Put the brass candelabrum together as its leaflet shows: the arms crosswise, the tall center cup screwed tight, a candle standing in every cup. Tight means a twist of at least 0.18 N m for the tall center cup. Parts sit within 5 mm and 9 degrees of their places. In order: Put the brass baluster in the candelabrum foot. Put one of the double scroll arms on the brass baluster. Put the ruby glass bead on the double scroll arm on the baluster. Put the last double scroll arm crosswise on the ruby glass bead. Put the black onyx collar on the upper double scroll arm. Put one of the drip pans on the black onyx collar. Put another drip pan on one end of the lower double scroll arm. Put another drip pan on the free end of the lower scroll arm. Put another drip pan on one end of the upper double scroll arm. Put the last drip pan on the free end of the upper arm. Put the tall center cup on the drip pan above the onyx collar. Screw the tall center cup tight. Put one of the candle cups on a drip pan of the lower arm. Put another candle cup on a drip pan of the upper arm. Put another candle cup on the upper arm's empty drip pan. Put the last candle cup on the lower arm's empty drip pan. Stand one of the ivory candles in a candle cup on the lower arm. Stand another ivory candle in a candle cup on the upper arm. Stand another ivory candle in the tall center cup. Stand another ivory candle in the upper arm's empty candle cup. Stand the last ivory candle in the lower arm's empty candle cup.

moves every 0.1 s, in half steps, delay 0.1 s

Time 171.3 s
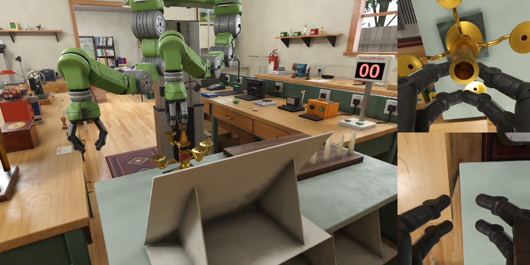C520 R412573430500600501589500546029t518477647i518522647m482522647r482478647e437533500 L481562447500600500530500405021t518518645i518481645m482495640r482505640e510521515

hold
L497502508500518500500
L495502511500540500500
L497502515500562500500
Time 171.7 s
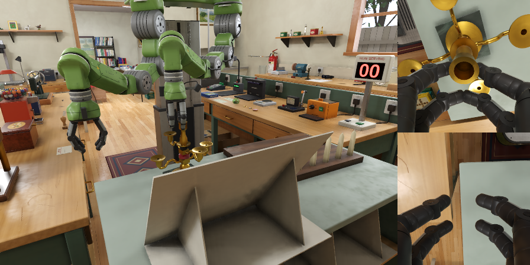C520 R412573430500600501589500546029t518477647i518522647m482522647r482478647e437533500 L481563447500600501520500402021t518518645i518481645m482495640r482505640e510522516

Re499498497 L498502518500576500500e502500508
L500502517500570500500
L501500513500552500500
L502500508500528500500
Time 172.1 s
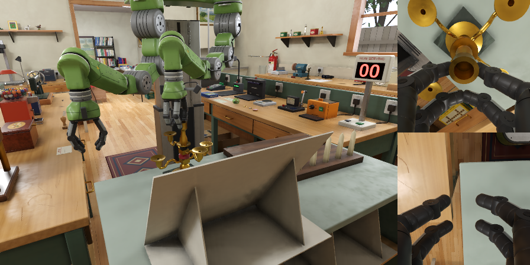C520 R412573430500600501589500546029t518477647i518522647m482522647r482478647e437534500 L481563450501600500472500404021t519518645i518481645m482495640r482505640e510523518

hold
hold
L503500509500540500500
L506500516500572500500
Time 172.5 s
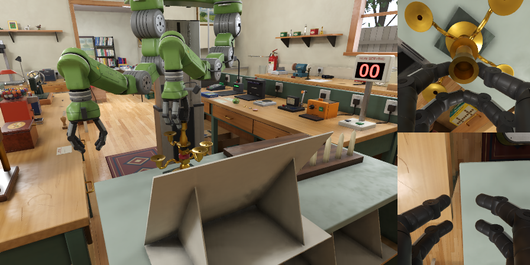C520 R412573430500600501589500546029t518477647i518522647m482522647r482478647e437534500 L481562450501600500461501408021t519518645i518481645m482495640r482505640e510524518

L505500513500556500500
hold
hold
hold
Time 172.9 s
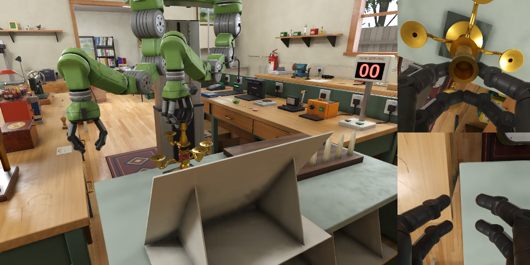C520 R412573430500600501589500546029t518477647i518522647m482522647r482478647e437534500 L482562452501600500435501424021t519518645i518481645m482495640r482505640e511526519

L504500508500528500500
L508500510500550500500
L506500509500538500500
hold
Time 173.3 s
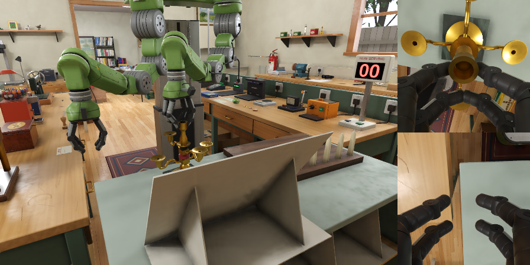C520 R412573430500600501589500546029t518477647i518522647m482522647r482478647e437534500 L483562453501600500420501439021t520518645i518481645m482495640r482505640e511527520

hold
L504500505500524500500
L505500506500542500500
L505500506500532500500
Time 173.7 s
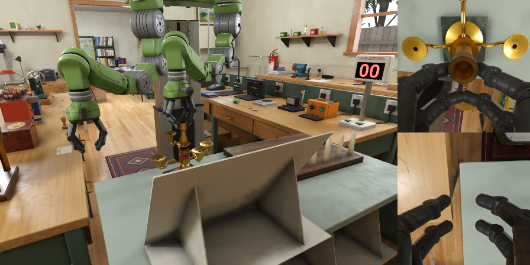C520 R412573430500600501589500546029t518477647i518522647m482522647r482478647e437534500 L483562453501600500414501450021t520518645i518481645m482495640r482505640e511527520

Le502484504
hold
Li501548467m500531477
Lt498474487i501539478m500525484r500475484
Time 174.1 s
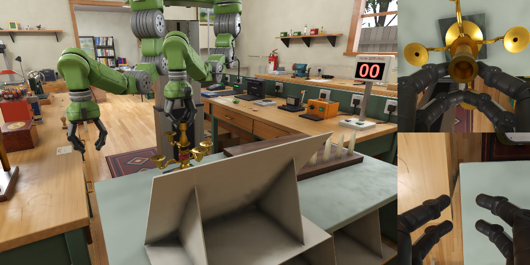C520 R412573430500600501589500546029t518477647i518522647m482522647r482478647e437534500 L483562453501600501410501457021t520518645i518481645m482495640r482505640e512527520

Lt499491497i501515495m500509496r500491496
Lt500501500i500500501m500500501r500500501
L501502503t500501500i500499500m500499500r500501500
Lt500501499i500499499m500499499r500501499
Lt500501499i500499499m500499499r500501499
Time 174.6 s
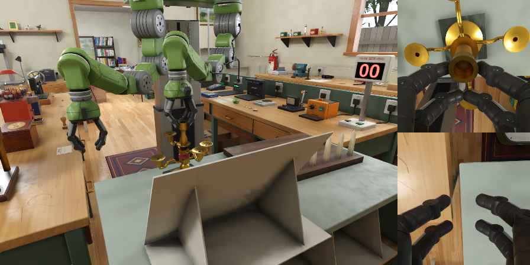C520 R412573430500600501589500546029t518477647i518522647m482522647r482478647e437534500 L483562453501600500409501458026t520521645i518479646m482493642r482507642e512527520

L501502503499502502500t500505500i500495500m500492501r500508501
Lt499510501i500491500m500484503r500516503
Lt499508501m500483504r500517504
Lt499503501i500496500m500486503r500514503
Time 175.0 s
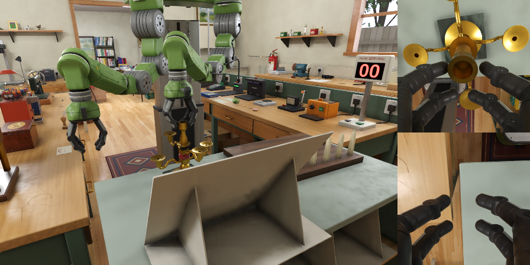C520 R412573430500600501589500546029t518477647i518522647m482522647r482478647e437534500 L483563453500600500409500459039t520528646i518473646m482483643r482517643e512528521

Lm500492503r500508503
Lm500495502
L502496501i500501501r500502501
L502476501m500499500r500501500
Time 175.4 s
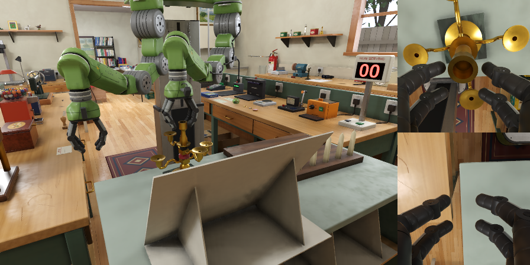C520 R412573430500600501589500546029t518477647i518522647m482522647r482478647e437534500 L483562453500600500409500459042t519529646i518470646m482472647r482528647e512528521

L503452502
L508428506500498500500r500501500
L519416508500492500500
L545434516503484499500
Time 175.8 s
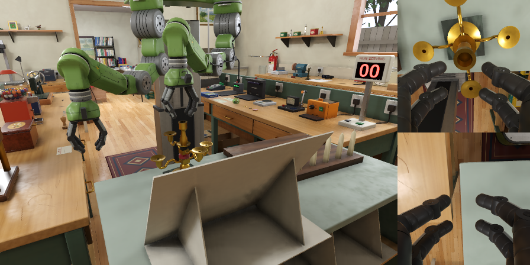C520 R412573430500600501589500546029t518477647i518522647m482522647r482478647e437534500 L484551453500600500410500457041t519528646i518471647m482471647r482529647e512519520

L569466523506476502500
L590504528507470505500
L598530530505466503500
L600546532505466503500
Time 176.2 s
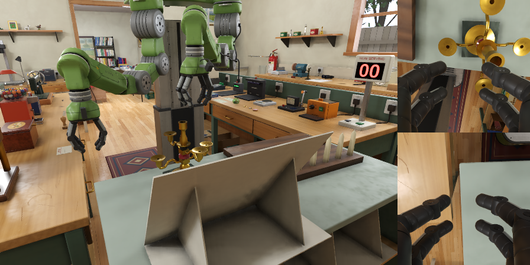C520 R412573430500600501589499546029t518477647i518522647m482522647r482478647e437534500 L500545458498600503419500441041t519528646i518471647m482471647r482529647e520510526

L596548529507466505500
Re499498497 L593550527507466505500e545504533
L593550527505466503500e541508533
L593550530505466503500e537520530
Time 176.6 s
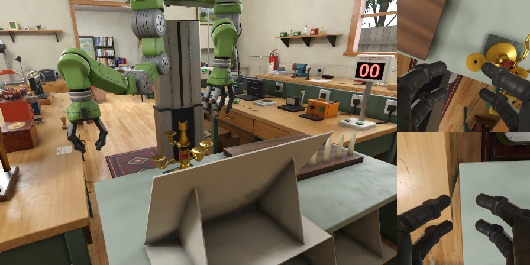C520 R412573430500600501589500546029t518477647i518522647m482522647r482478647e437534500 L520555464493600505436500423041t519528646i518471647m482471647r482529647e530515534

L594548533505466503500e536526529
Re499494497 L594546533504466505500e534526528
L593548534504468505500
L594552535502468504500
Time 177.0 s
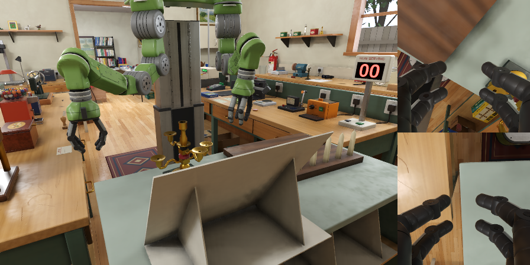C520 R412573430500600501589500546029t518477647i518522647m482522647r482478647e437534500 L540565470488599506458500409041t519528646i518471647m482471647r482529647e538521541

L594552533502466504500
L594552533501466506500
L593548530501468506500
L595548531501468506500
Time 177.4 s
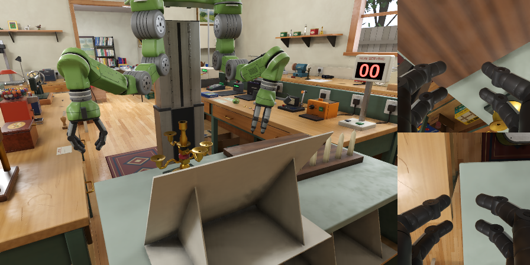C520 R412573430500600501589500546029t518477647i518522647m482522647r482478647e437534500 L559576476482598504481500402041t519528646i518471647m482471647r482529647e545527546

L595548531499466504500
L591548533499466504500
L585544531499468504500
L568536525499476502500
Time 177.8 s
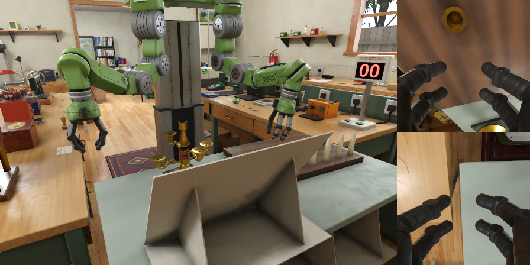C520 R412573430500600501589500546029t518477647i518522647m482522647r482478647e437534500 L579586482476597499506501400041t519528646i518471647m482471647r482529647e552532548

L546524517500484500500
L524512511500492500500
L507504505498496499500
hold
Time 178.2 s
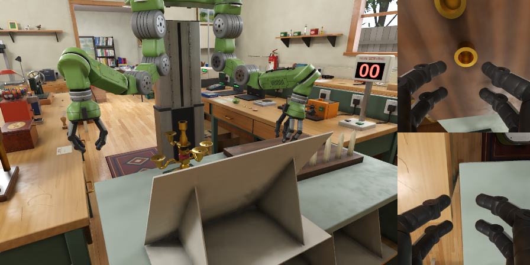C520 R412573430500600501589500546029t518477647i518522647m482522647r482478647e437534500 L588590485475597496516501401041t519528646i518471647m482471647r482529647e556534549

hold
hold
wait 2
L500502500
hold
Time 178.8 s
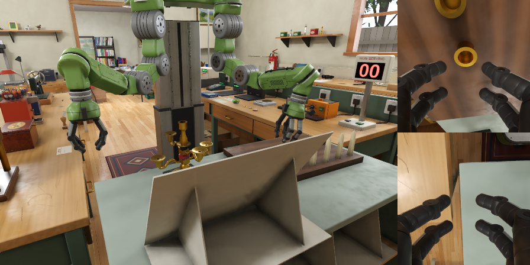C520 R412573430500600501589500546029t518477647i518522647m482522647r482478647e437534500 L588590485476597496517500401041t519528646i518471647m482471647r482529647e556534549

hold
hold
L501520503
L502538501
L502544501
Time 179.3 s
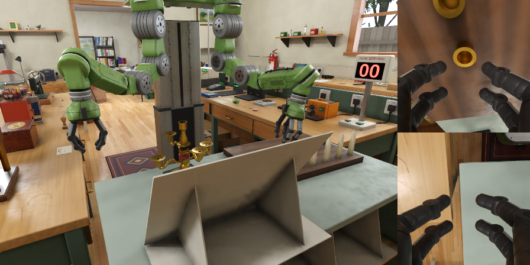C520 R412573430500600501589500546029t518477647i518522647m482522647r482478647e437534500 L587591485476597496517500401041t519528646i518471647m482471647r482529647e556535549

L500538500
L500522500
hold
L501502503
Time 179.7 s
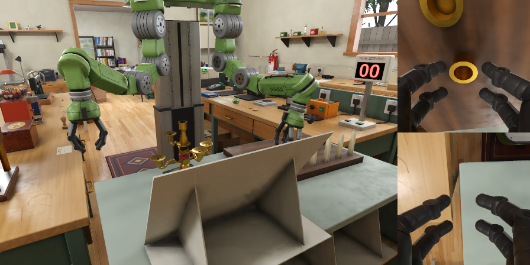C520 R412573430500600501589500546029t518477647i518522647m482522647r482478647e437534500 L588598484476597496517500401041t519528646i518471647m482471647r482529647e556537549

Lt499498500i500503500m500503500r500497500
Lt499492500i500509500m500508500r500492500
Lt500489500i500513500m500512500r500488500
Lt500495500i500505499m500505500r500495500
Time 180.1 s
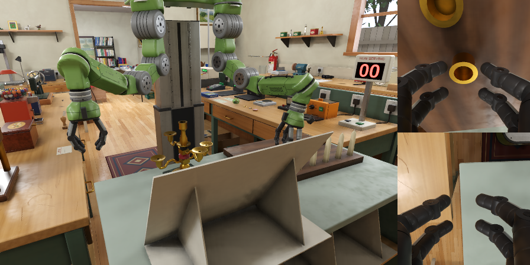C520 R412573430500600501589500546029t518477647i518522647m482522647r482478647e437534500 L588598485476597496517500401036t518526646i518474647m482474647r482526647e556538549

Lt500497499i500507498m500506498r500493498
Lt500493497i500512495m500510496r500490496
Lt500489496i500517494m500515494r500485494
Lm500511496r500489496
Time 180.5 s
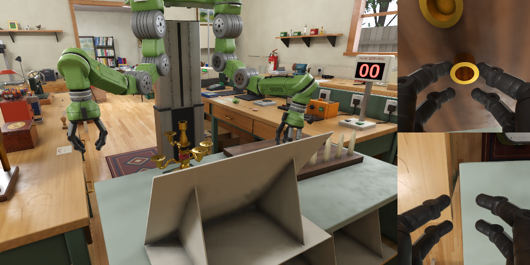C520 R412573430500600501589500546029t518477647i518522647m482522647r482478647e437534500 L588598485476597496517500401025t518521646i518480646m482484645r482516645e556538549

L501498503t500488496i500517494m500508497r500492497
L501482503m500503499r500496499
L501466503
L499460502
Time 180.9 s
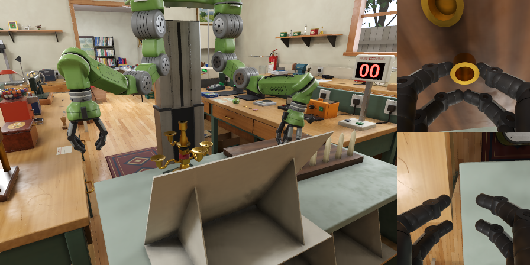C520 R412573430500600501589500546029t518477647i518522647m482522647r482478647e437534500 L588597485476597496517500401023t518520646i518481646m482493641r482506642e556537549

L499464502
L499478502
hold
hold
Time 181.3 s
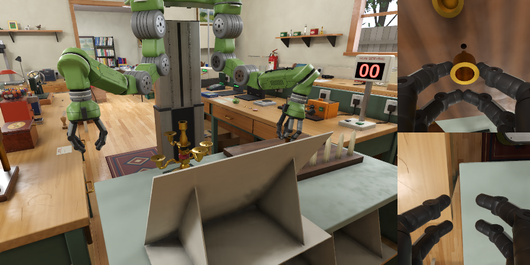C520 R412573430500600501589500546029t518477647i518522647m482522647r482478647e437534500 L588589485476597496517500401023t518520646i518481646m482493642r482506642e556534549

L502502501
L497500501
L482492490
L463480477
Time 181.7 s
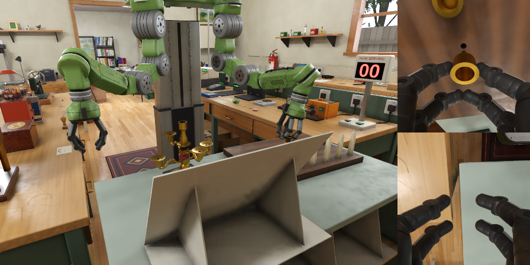C520 R412573430500600501589500546029t518477647i518522647m482522647r482478647e437534500 L588589484476597496517500401023t518520646i518481646m482493642r482506642e556534549

L440466464
L426458456
L417456451
L415458447
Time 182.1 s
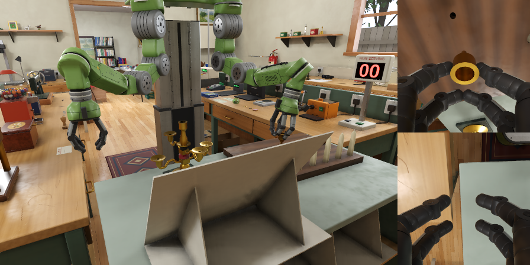C520 R412573430500600501589500546029t518477647i518522647m482522647r482478647e437534500 L576582477476597496517500401023t518520646i518481646m482493642r482506642e552531547

L417456448
L419454452
L417454455
L414456456499498502500
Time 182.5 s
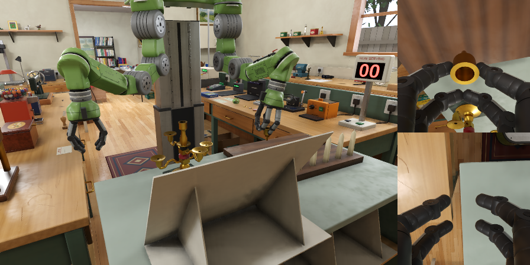C520 R412573430500600501589500546029t518477647i518522647m482522647r482478647e437534500 L558573466476597496517500401023t518520646i518481646m482493642r482506642e547525541

L412458455
L411462454
L408466457
L407468463
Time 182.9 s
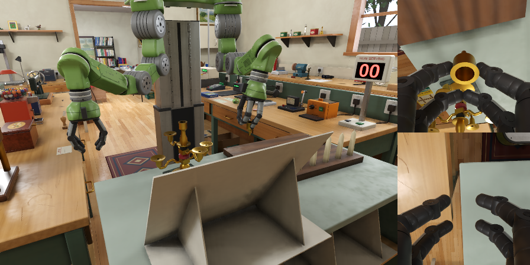C520 R412573430500600501589500546029t518477647i518522647m482522647r482478647e437534500 L539564456476597496517500402023t518520646i518481646m482493642r482506642e542519533

L407468466
L406468467
L407474470
L405478472498498499500
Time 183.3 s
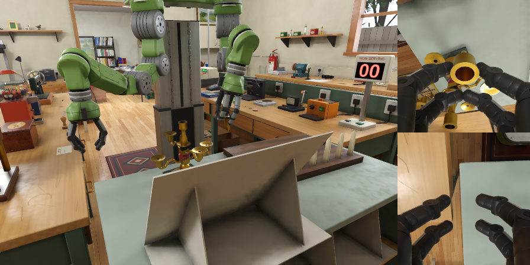C520 R412573430500600501589500546029t518477647i518522647m482522647r482478647e437534500 L519557447476597496517500402023t518520646i518481646m482493642r482506642e534513526

L400480476
L395480479
L394480481
L394482481
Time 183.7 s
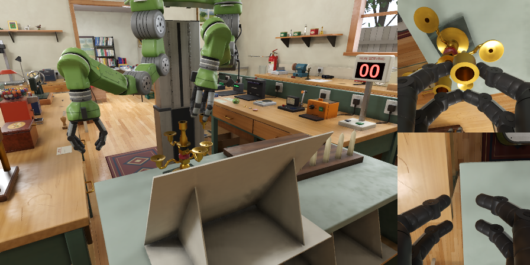C520 R412573430500600501589500546029t518477647i518522647m482522647r482478647e437534500 L497552441477597496518500402023t518520646i518481646m482493642r482506642e525508519

L397488481
L399498482t500488496i501516495
L409522481
L422550483496498502500
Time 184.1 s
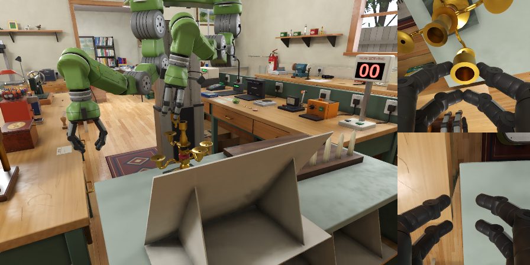C520 R412573430500600501589500546029t518477647i518522647m482522647r482478647e437534500 L474550437477597496518500402023t518520646i518481646m482493642r482506642e513501512

L449580489
L476592496
L494580501
L501558503
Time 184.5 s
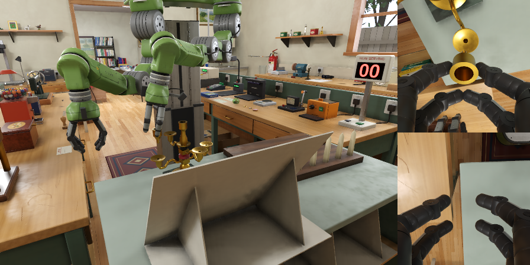C520 R412573430500600501589500546029t518477647i518522647m482522647r482478647e437534500 L462564434477597496519500402023t518519646i518480647m482493642r482506642e507504508

L502532504
hold
L502502504500500500500
hold
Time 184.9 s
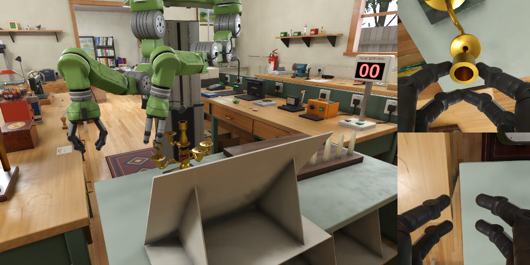C520 R412573430500600501589500546029t518477647i518522647m482522647r482478647e437534500 L462572433476597495519499402023t518519646i518480647m482493642r482506642e507508509

hold
hold
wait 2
L504498505
hold
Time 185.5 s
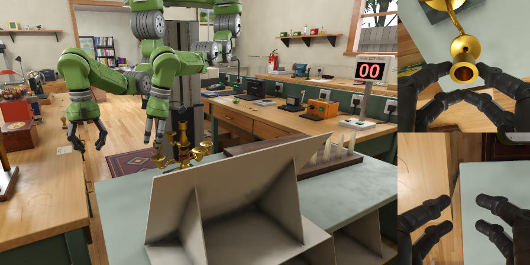C520 R412573430500600501589500546029t518477647i518522647m482522647r482478647e437534500 L462572434476597495519500402023t518519646i518480647m482493642r482506642e507508508

hold
L501500503
hold
L499504502
L498510499
L498514499
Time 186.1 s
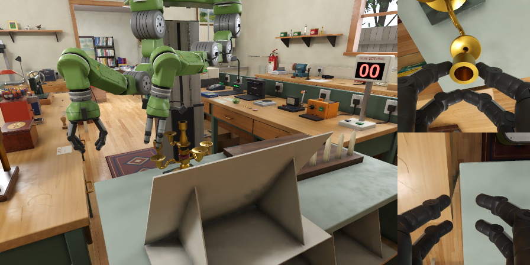C520 R412573430500600501589500546029t518477647i518522647m482522647r482478647e437534500 L462572433476597495519500402023t518519646i518480647m482493642r482506642e507508508

L499514502
L501516503
L502522501
L502520501
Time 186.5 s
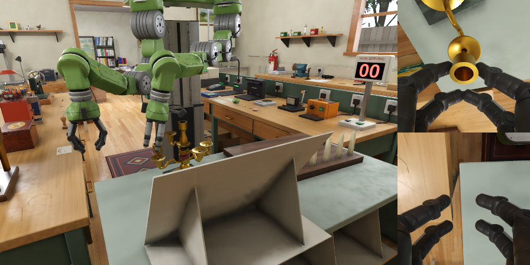C520 R412573430500600501589500546029t518477647i518522647m482522647r482478647e437534500 L462575433476597495519500402023t518519646i518480647m482493642r482506642e506508507

hold
hold
hold
hold
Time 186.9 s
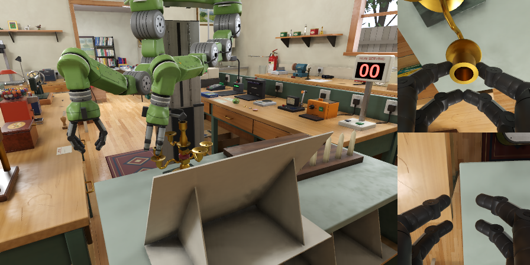C520 R412573430500600501589500546029t518477647i518522647m482522647r482478647e437534500 L462578433477597495519500402023t518519646i518480647m482493642r482506642e506509507

Li501517494
L502504504
L502512504
L502514504
L501508503
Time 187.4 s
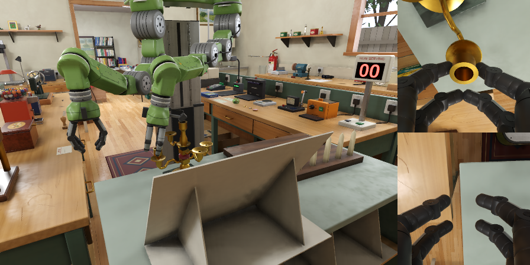C520 R412573430500600501589500546029t518477647i518522647m482522647r482478647e437534500 L462579433476597495519500402023t518519646i518480647m482493642r482506642e506509507

L501502503
hold
hold
Lt500494498i501509497m500502499r500499499
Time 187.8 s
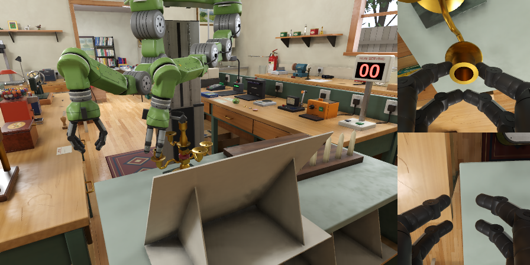C520 R412573430500600501589500546029t518477647i518522647m482522647r482478647e437534500 L462580433476597495519500402023t518519646i518480647m482493642r482506642e506509507

Lt500499500i500501500m500501500r500499500
Lt500501500i500499500m500499500r500501500
Lt500502500i500499500m500498500r500502500
Lt500502500i500498500m500497500r500503500
Lt500503500i500498500m500497500r500503500
Lt500508500i500492500m500486503r500515503
Lt500506501i500494500m500484504r500516504
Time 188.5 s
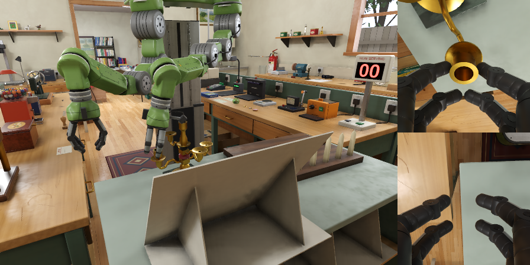C520 R412573430500600501589500546029t518477647i518522647m482522647r482478647e437534500 L462580433477597495519500402029t518522646i518477647m482490642r482509642e506509507

Lt500504500m500485503r500515503
Lm500491502r500509502
Lm500495501r500505501
Lm500497501r500503501
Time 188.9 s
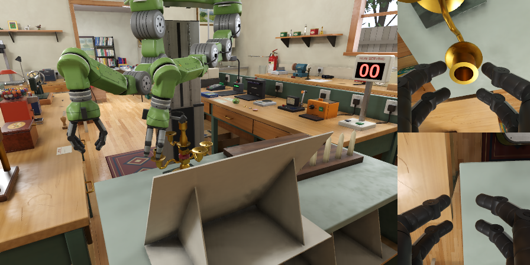C520 R412573430500600501589500546029t518477647i518522647m482522647r482478647e437534500 L462580433476597495519500402041t518528646i518471647m482474646r482526646e506509507

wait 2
Lr500501500
L501498503
L501486503
L502464504
L504438505
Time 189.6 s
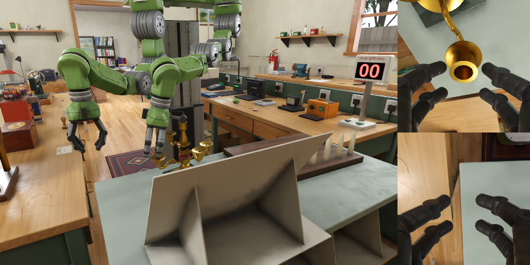C520 R412573430500600501589500546029t518477647i518522647m482522647r482478647e437534500 L462578432476597495519500402041t518529646i518471647m482472646r482529647e506509507

L503414507
L509400508
L521396512
L546416522
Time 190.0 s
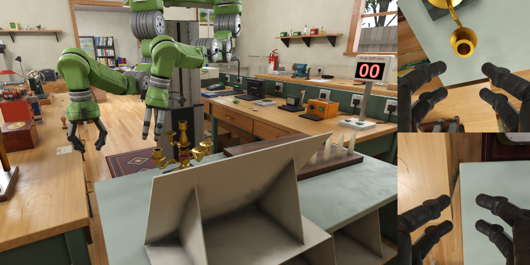C520 R412573430500600501589500546029t518477647i518522647m482522647r482478647e437534500 L462561433476597494519499402041t518529646i518471647m482472646r482529647e507504508

L573446535503498499500
L593476544
L602498545503498499500
L604512547503498499500
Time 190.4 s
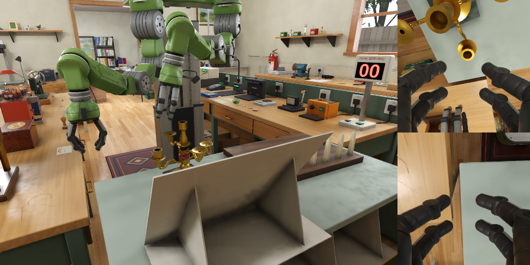C520 R412573430500600501589499546029t518477647i518522647m482522647r482478647e437534500 L476548439476597494520499402041t518529646i518471647m482472646r482529647e515503515

L604518547503498499500
L602518545503498499500
L603520544
L604522542501498498500
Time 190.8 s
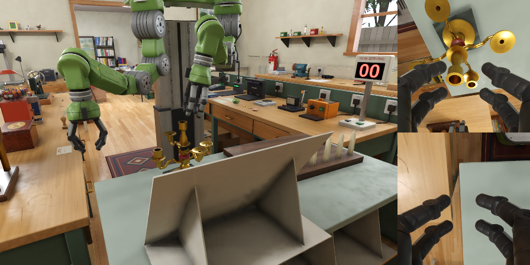C520 R412573430500600501589500546029t518477647i518522647m482522647r482478647e437534500 L497551448476597494522499403041t518529646i518471647m482472646r482529647e526509526

L602526543501498498500
L600528544503498499500
L600530544503498499500
L602532543
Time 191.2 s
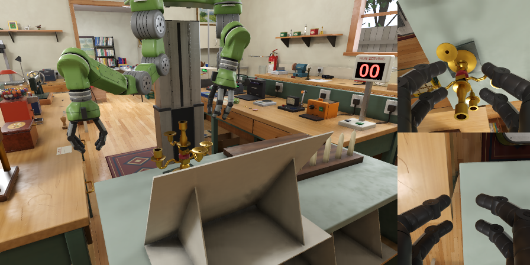C520 R412573430500600501589499546029t518477647i518522647m482522647r482478647e437534500 L519555456476597493524499403041t518529646i518471647m482472646r482529647e535514536

L602532543501498498500
L602530543501496498500
L599534543
L597536542
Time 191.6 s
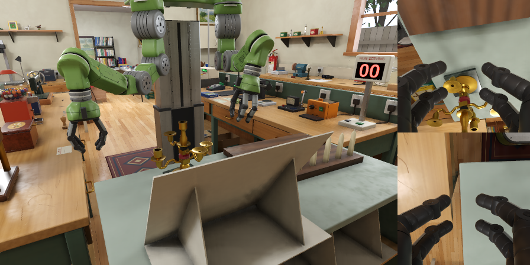C520 R412573430500600501589500546029t518477647i518522647m482522647r482478647e437534500 L540561465477597493526500403041t518529646i518471647m482472646r482529647e541518543

L594540543500498500500
L593544541500496500500
L593546541
L594546540501498498500
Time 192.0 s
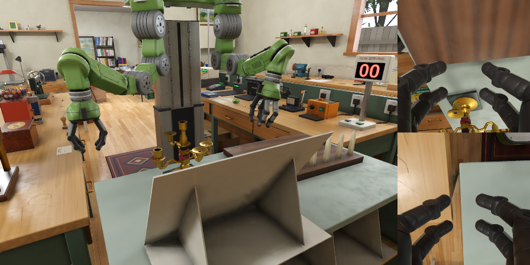C520 R412573430500600501589500546029t518477647i518522647m482522647r482478647e437534499 L560569473476597493528500404041t518529646i518471647m482472646r482529647e547523548

L594544540501498498500
L594544540501496498500
L594546540
L594546543499498497500
